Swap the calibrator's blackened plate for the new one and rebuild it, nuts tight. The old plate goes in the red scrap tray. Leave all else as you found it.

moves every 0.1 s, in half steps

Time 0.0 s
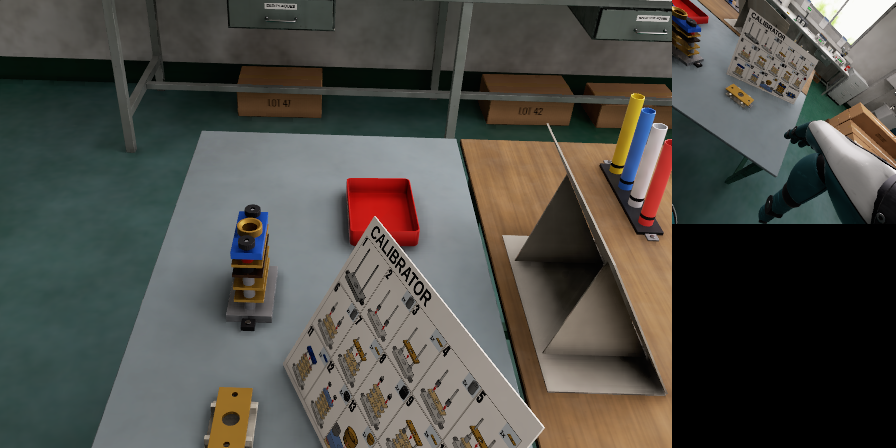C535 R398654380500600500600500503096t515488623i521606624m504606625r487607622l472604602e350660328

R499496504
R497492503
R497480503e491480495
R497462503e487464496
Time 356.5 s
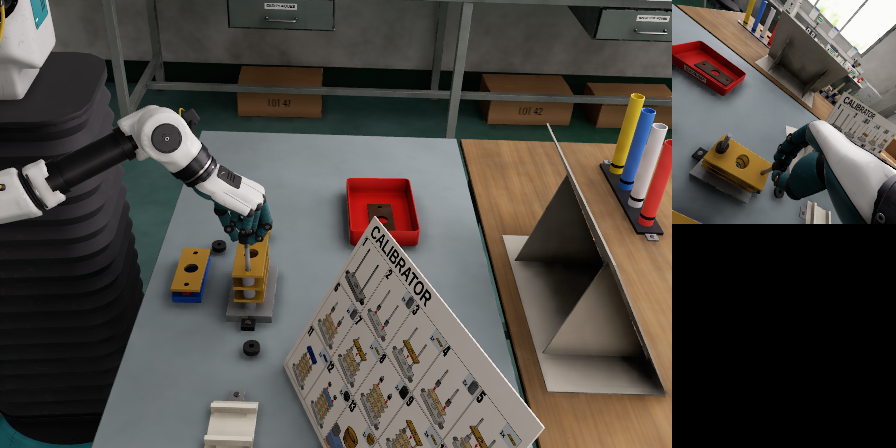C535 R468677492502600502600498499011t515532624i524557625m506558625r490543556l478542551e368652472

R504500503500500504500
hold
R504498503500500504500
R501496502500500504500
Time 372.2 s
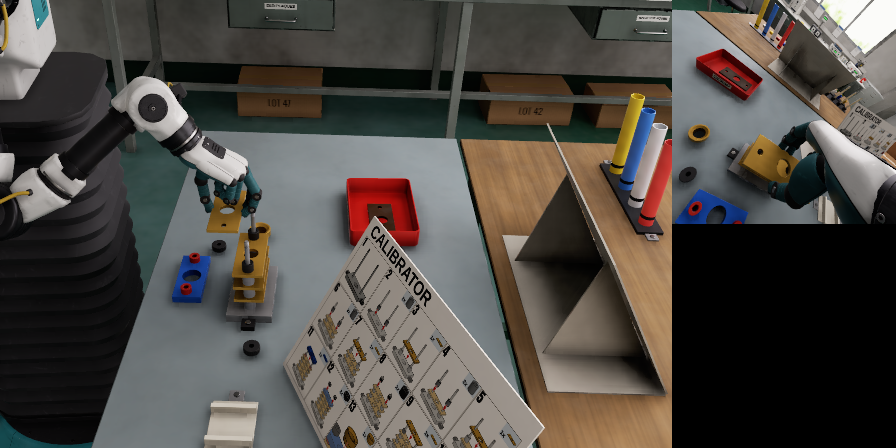C535 R460675508500600499600500499045t515517624i524577625m506577625r490542556l478542551e369668492

R546496484
R537500489
R529502490
R520504495
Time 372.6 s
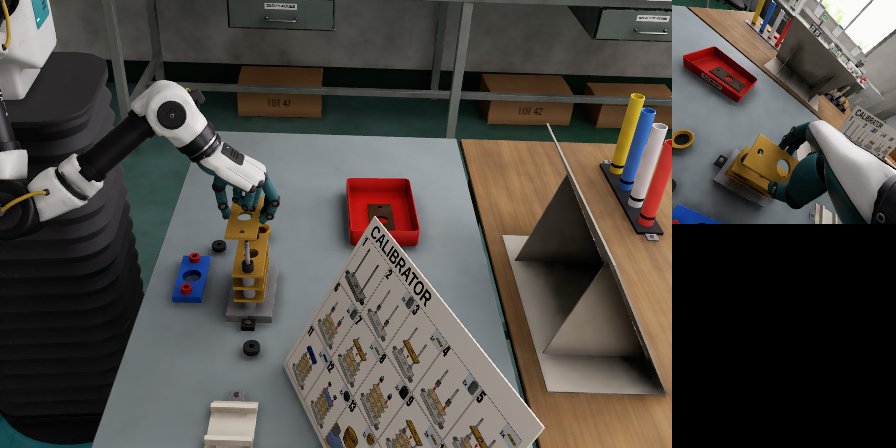C535 R467676505500600499600500499045t515517624i524577625m506577625r490542556l478542551e375668494

R516502497
R509500500
hold
hold
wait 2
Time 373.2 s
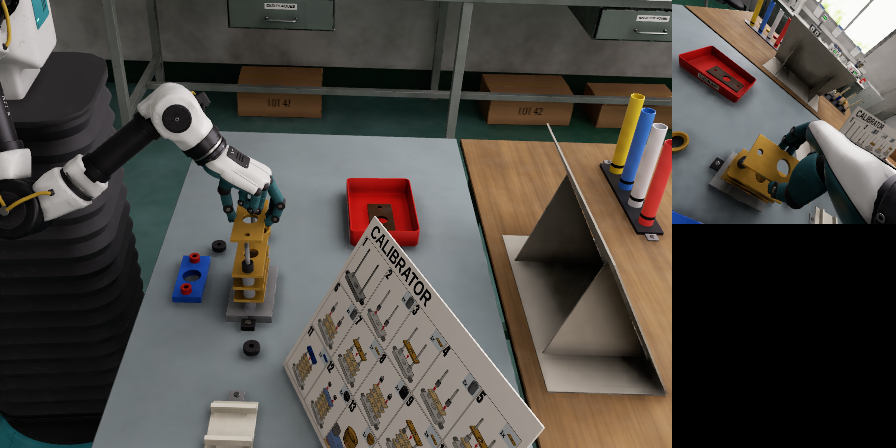C535 R469676505500600499600500499045t515517624i524577625m506577625r490542556l478542551e377668495

hold
R497494504
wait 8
R496498502
R496502502
R497506504
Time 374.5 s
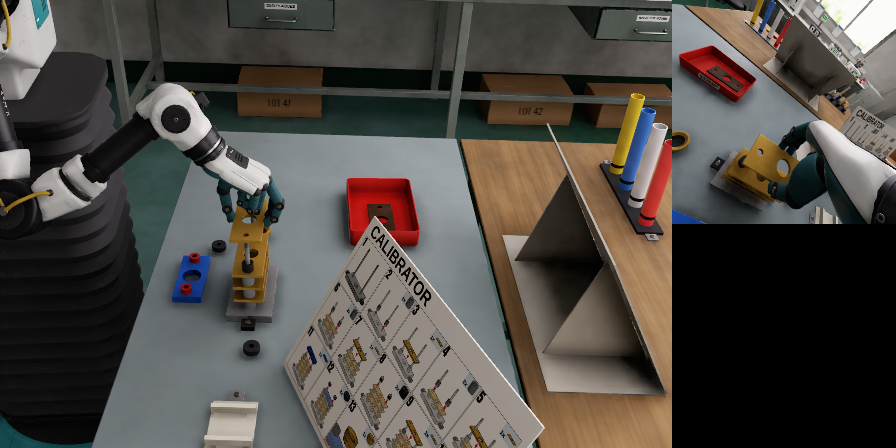C535 R469677505500600499600500499045t515517624i524577625m506577625r490542556l478542551e376668495

R497506504
R497502504
hold
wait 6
R500496504
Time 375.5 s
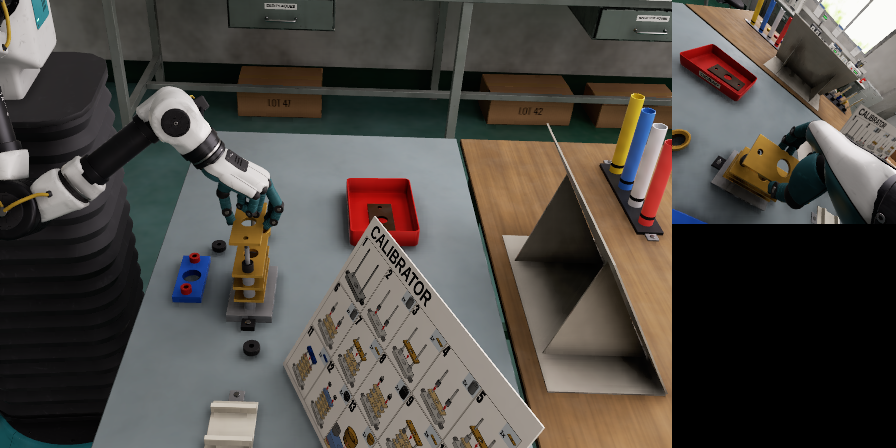C535 R469678505500600499600500499045t515517624i524577625m506577625r490542556l478542551e375669495

hold
R500500504
R500502504
R500504504
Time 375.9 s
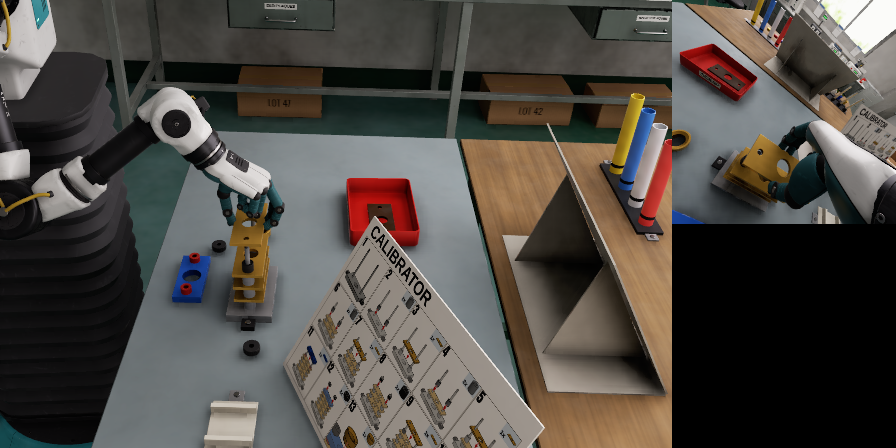C535 R469679505500600499600500499045t515517624i524577625m506577625r490542556l478542551e375669496

R499502503
R499502503
R499502503
hold
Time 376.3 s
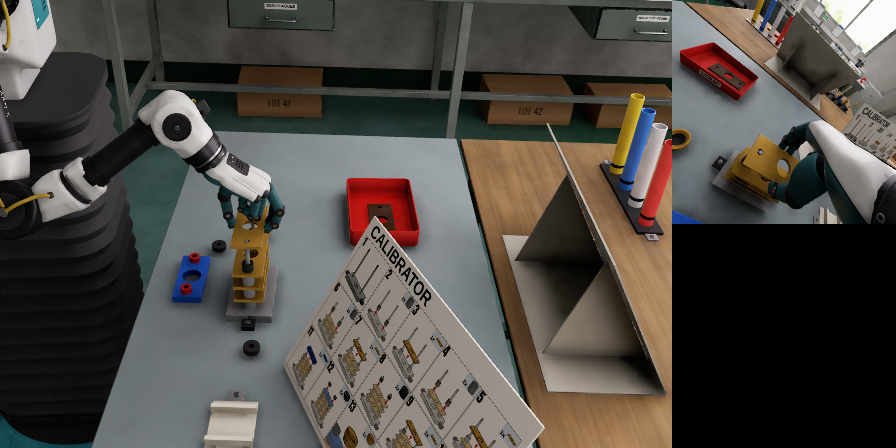C535 R469680505500600499600500499045t515517624i524577625m506577625r490542556l478542551e375670497

hold
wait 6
R499500503
R498504501
R498510501
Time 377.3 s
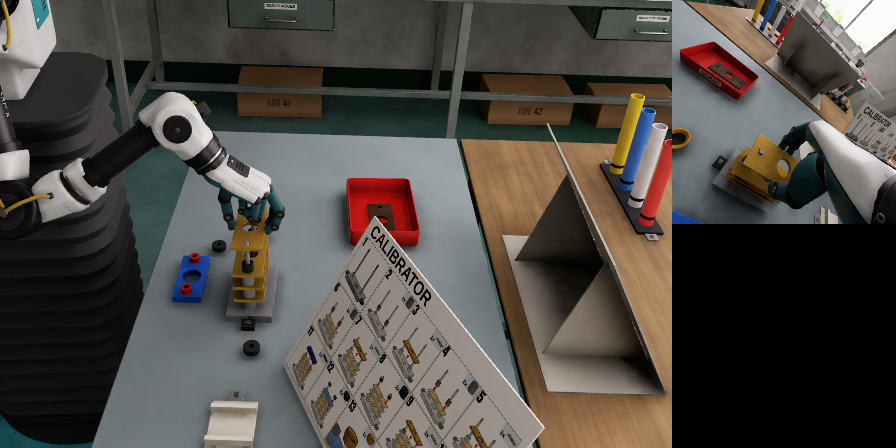C535 R469681505500600499600500499045t515517624i524577625m506577625r490542556l478542551e374670497

R498510501
R498512501
R496514502
R497514504
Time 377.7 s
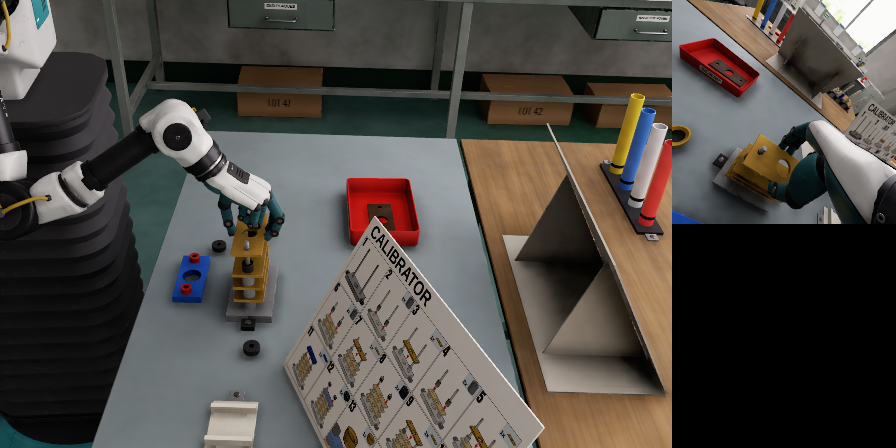C535 R469685505500600499600500499045t515517624i524577625m506577625r490542556l478542551e373671498

R500512504
R499512503
R499512503
R498508501
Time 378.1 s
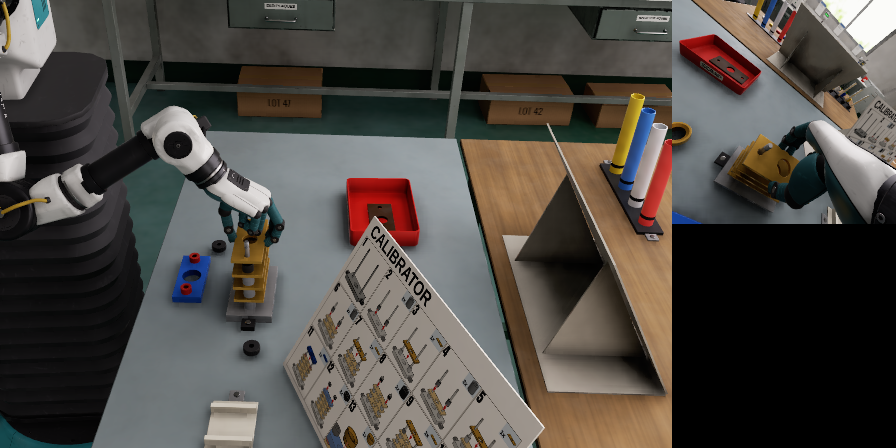C535 R469688505500600499600500499045t515517624i524577625m506577625r490542556l478542551e372672499

R499504503
R498502501
R497502504
hold
